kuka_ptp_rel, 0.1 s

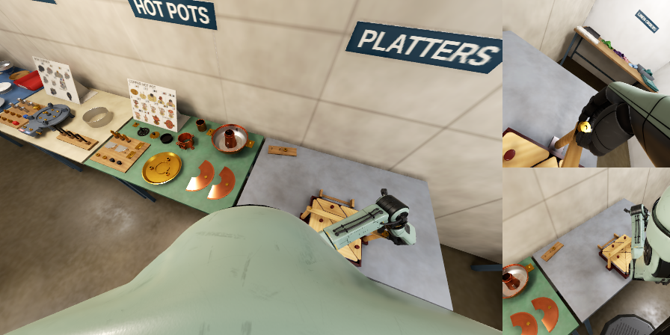R joints 67 20 89 -27 -83 45, 244 -591 1000, 0 -1 -100, -43 -90 1, 17, tips 20 39 148, 31 75 150, 7 75 149, -14 52 67. Torso joints 808. Base. Camera 100 -1 1774, 53 -1 -85, -1 -100 0

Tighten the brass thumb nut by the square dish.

GRIP(2.2)
